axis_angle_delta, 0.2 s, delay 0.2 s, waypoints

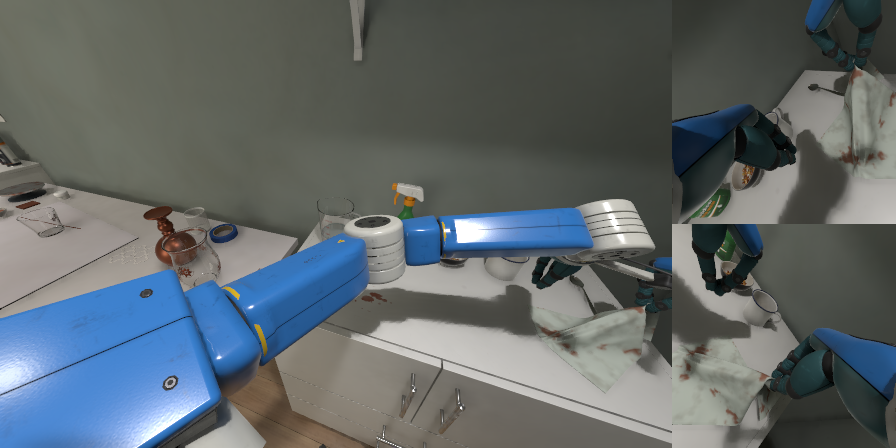R 702 -322 227, 0 0 -100, 82 57 0, 0, tips 15 36 125, 20 50 125, 5 48 126. L 653 -152 226, 0 -1 -100, -100 3 0, 0, tips 14 -42 125, 22 -51 125, 4 -50 125. Base. Head 33 35. Camera 128 46 611, 69 45 -57, 55 -84 0

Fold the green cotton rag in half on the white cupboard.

right position: -0.1 0.0 -0.1; rotation: 0.62 -0.18 -0.76 0.2; thumb: 0.2 1.7 -0.6; index: -0.1 -1.1 -0.5; middle: 0.0 -0.5 -0.3
left position: -0.6 -1.0 -1.5; rotation: 0.76 -0.23 0.60 0.8; gripper: 0.0; thumb: 0.1 0.5 -0.1; index: 0.0 -0.8 0.1; middle: 0.0 -0.7 0.0
base: 0.0 0.0 0.0
